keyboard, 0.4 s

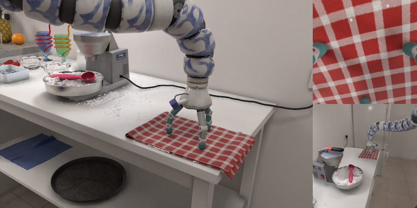R 121 389 770, 0 100 0, -23 0 97, 125, tips 0 -70 146, 61 35 147, -61 35 147. Camera 406, 1 36 93, 100 -3 0

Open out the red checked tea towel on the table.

> r4 x18 thumb 0 12 0 index -10 -5 0 middle 10 -5 -1
